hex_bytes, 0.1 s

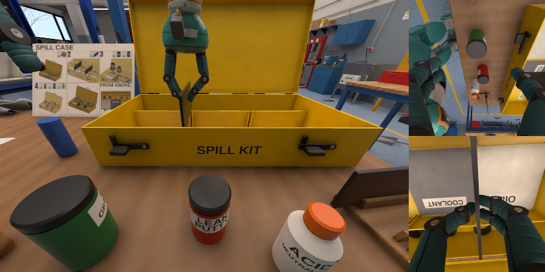R -42 78 330, -4 100 -1, -100 -4 0, 0, tips 0 -8 145, 12 7 146, -12 8 146. L -179 -3 91, 26 97 -2, 9 0 100, 104, tips 0 62 145, 12 -60 146, -12 -60 146. Base. Head 0 30. Camera 1065, 0 50 87, 100 0 0

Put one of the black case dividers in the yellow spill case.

8047FC838800800800FF68008008008008008008008008008008008008008008002B1800800800800800800800800800800800800800800
